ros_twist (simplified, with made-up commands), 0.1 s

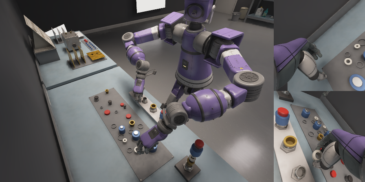R 403 -28 99, 0 0 -100, 79 62 -1, 29, tips 16 23 124, 24 67 125, 6 67 125, -11 42 56. L 591 310 162, 0 0 -100, -98 17 0, 50, tips 14 -14 125, 24 -79 126, 6 -79 125, -10 -40 66. Base. Camera 814 573 789, -41 -64 -65, -83 55 -2

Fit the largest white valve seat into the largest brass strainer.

right_twist: {linear: {x: -0.122, y: 0.192, z: 0.023}, angular: {x: 0.03, y: -0.02, z: 0.07}}
right_gripper: {position: 0.014}
right_thumb: {thumb_x: 0.000, thumb_y: 0.000, thumb_z: 0.000}
right_index: {index_x: 0.000, index_y: 0.000, index_z: 0.000}
right_middle: {middle_x: 0.000, middle_y: 0.000, middle_z: 0.000}
right_ring: {ring_x: 0.000, ring_y: 0.000, ring_z: 0.000}
left_twist: {linear: {x: 0.000, y: 0.000, z: 0.000}, angular: {x: 0.00, y: 0.00, z: 0.00}}
left_gripper: {position: 0.050}
left_thumb: {thumb_x: 0.000, thumb_y: 0.000, thumb_z: 0.000}
left_index: {index_x: 0.000, index_y: 0.000, index_z: 0.000}
left_middle: {middle_x: 0.000, middle_y: 0.000, middle_z: 0.000}
left_ring: {ring_x: 0.000, ring_y: 0.000, ring_z: 0.000}
cmd_vel: {linear: {x: 0.000, y: 0.000}, angular: {z: 0.00}}
